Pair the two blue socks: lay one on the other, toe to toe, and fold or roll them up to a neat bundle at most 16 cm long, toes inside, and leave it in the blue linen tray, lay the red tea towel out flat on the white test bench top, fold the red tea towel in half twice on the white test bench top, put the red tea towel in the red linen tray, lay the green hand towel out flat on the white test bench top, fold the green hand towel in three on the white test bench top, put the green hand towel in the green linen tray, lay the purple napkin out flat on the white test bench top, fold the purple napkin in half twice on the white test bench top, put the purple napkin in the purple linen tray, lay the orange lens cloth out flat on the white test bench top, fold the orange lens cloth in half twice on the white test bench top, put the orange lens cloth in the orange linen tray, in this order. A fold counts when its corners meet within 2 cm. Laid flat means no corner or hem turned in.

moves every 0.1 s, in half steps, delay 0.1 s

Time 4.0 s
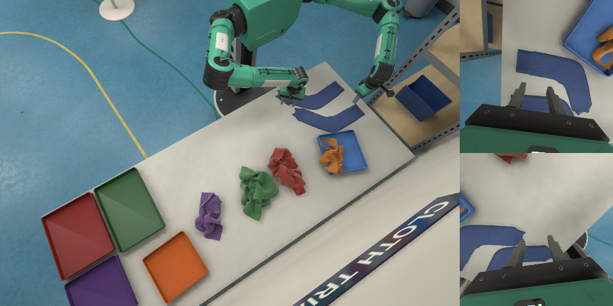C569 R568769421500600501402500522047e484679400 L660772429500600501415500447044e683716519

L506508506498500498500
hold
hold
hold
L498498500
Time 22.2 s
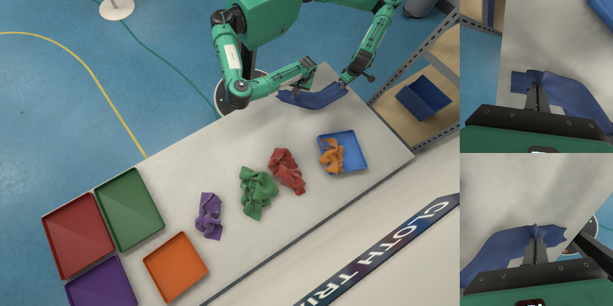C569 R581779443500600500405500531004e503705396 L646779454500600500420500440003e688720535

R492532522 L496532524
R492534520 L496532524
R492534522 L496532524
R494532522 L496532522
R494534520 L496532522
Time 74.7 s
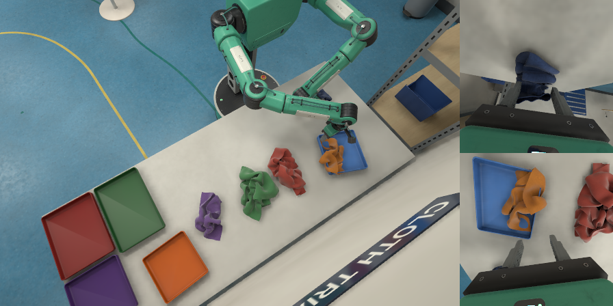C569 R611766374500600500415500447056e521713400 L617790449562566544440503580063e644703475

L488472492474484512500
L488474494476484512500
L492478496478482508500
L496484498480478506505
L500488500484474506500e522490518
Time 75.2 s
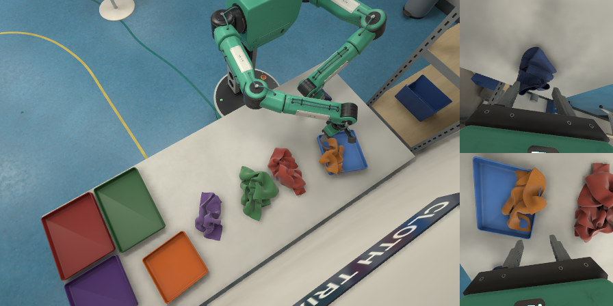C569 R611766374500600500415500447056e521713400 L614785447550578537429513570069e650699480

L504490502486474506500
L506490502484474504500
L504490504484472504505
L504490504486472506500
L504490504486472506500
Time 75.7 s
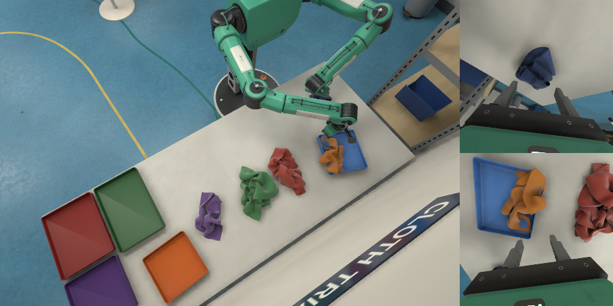C569 R611766374500600500415500447056e521712400 L615782447536587535413518545079e658696487

L506490504486472504500
L504490502486472504505
L504490502484474504500
L504490504484474504500
L504490504486472506500e520494526
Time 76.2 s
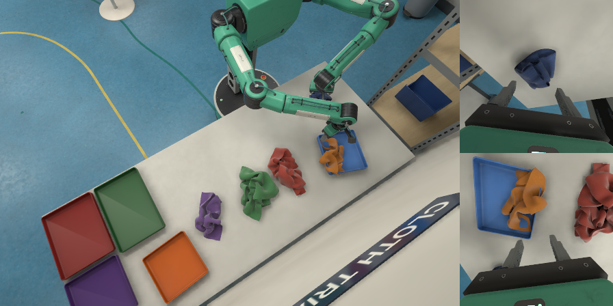C569 R611766374500600500415500447056e521712400 L616780447524592530404519519084e665696494

L504490502486472506505
L504488500484472504500
L504488502484474504500
L504490502486474504500
L504490502486472504505
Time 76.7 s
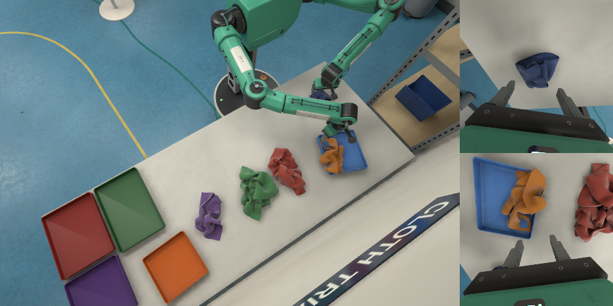C569 R611766374500600500415500447056e521713400 L617777447514596522401516494089e669694500

L504490502486472506500
L504490504484474506500
L502490504484474504500
L504490502486472504504
L504490502486472504500e516496528
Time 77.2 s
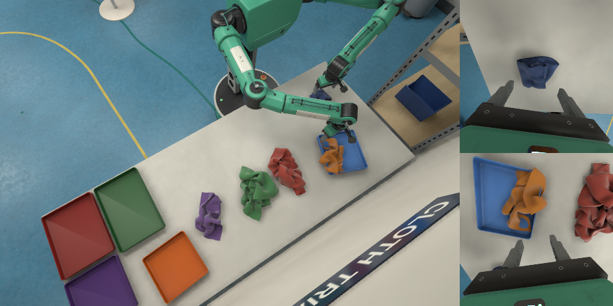C569 R611766374500600500415500447056e521713400 L619775448505599510407508465098e676694510

L504490502486474504500e514494526
L502492502488478504500
L500494502490484504500
L500496502
L500498502500498500505
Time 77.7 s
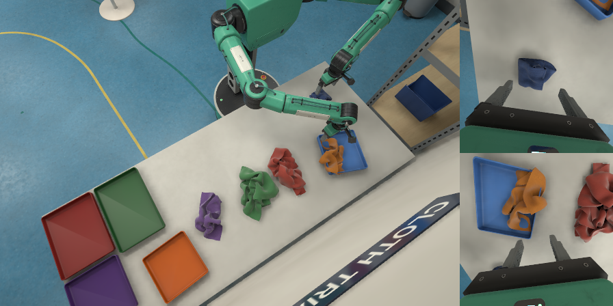C569 R611766374500600500415500447056e521713400 L620773448500600500415500447098e679693516

hold
L498498502500500500497
hold
hold
hold
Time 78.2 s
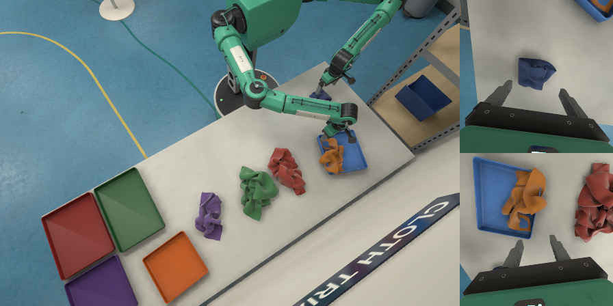C569 R611766374500600500415500447056e521713400 L620773448500600500415500447100e679693516

hold
hold
L498498500
L496500500
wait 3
R500502500500494500500
R504504498500486500500 L500500502
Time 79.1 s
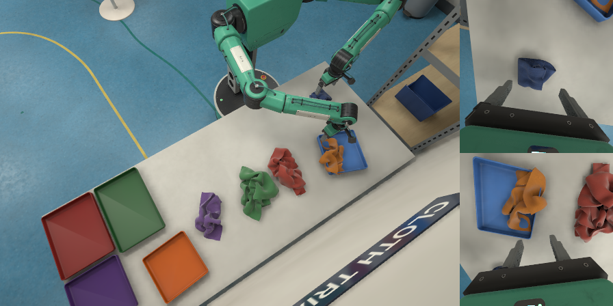C569 R611766374500600500416500446056e521713400 L620773448500600500415500447100e679693515

R508508498500478500500 L500504502
R510512496500472500500 L500508504500498500505
R510514496500470500500 L500508504
R510512494500470500500 L500506504500500500497
R512510494498470500500 L500506504
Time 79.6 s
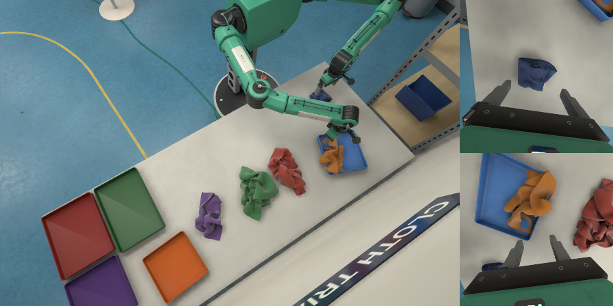C569 R614769373500600501430500428056e526715402 L620775448500600500416500446105e679694516

R512510494498470500500 L500506504
R512512496500468500500 L500508502500498500500
R510512496500468498500 L500508502
R510512496500470498500 L500508504
R510512494500470500500 L500506504500498498506
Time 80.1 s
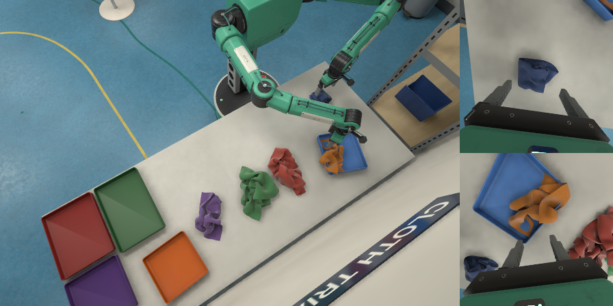C569 R618773371500600500454500411056e530717404 L621778449500600500416500446103e679696516

R510512494500470500500e528502516 L500506504
R510512496500468500500 L500508504498498500497
R510512496498468500500 L500508504
R510514496498470500500 L500508504
R510512496500470500500 L500506502
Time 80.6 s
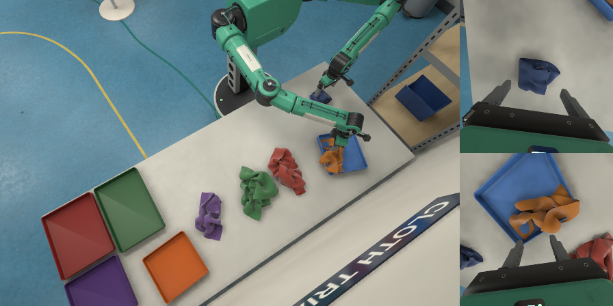C569 R621777369499600500481500402056e536718408 L621780450500600500417500444106e680696516

R510512496500470500500 L500506502
R510512496500470498500 L500506504500498500500
R510512496500470498500 L500506504
R508512494500468500500 L498508504
R510514496498468500500 L498508504500500500503
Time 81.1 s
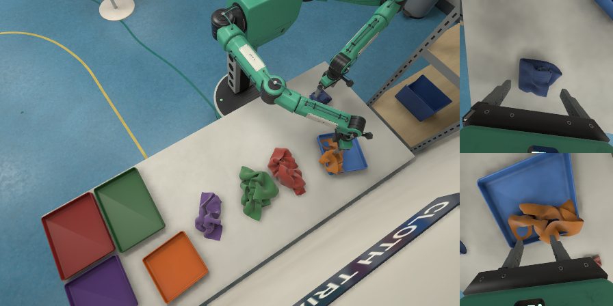C569 R624780368500600501507501400056e541720411 L622782450500600500417500444106e680697516

R508520496498472500500 L500508504
R508530498500474500500 L500506504500498500500
R506550500500478500500 L498506504
R504568502500484500500 L498506504
R500564502498490498500e550534550 L500506502
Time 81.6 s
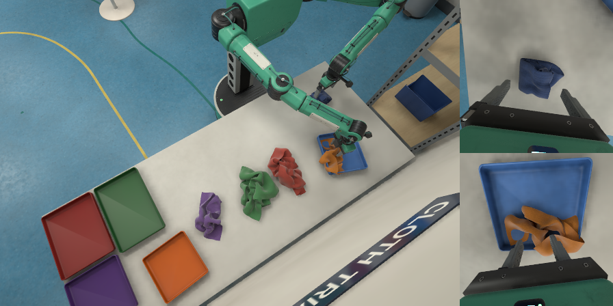C569 R628791366499600501533501406056e553726421 L622785451500600500418500443109e681699516

R498544506498492498500e540526544 L500504502
R492522504e526514528
Re514506516
hold
hold
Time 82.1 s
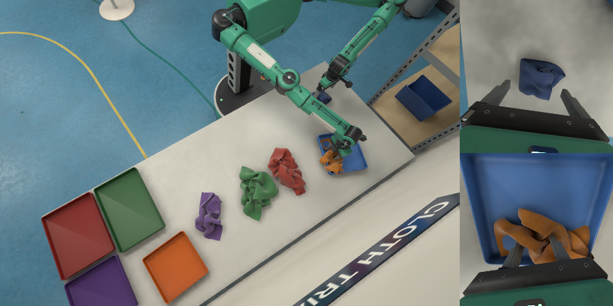C569 R628799366500600500538500407056e559729427 L622786451500600500418500443109e681699517

hold
hold
R492496508500500500490
hold
R492496506500500500497
hold
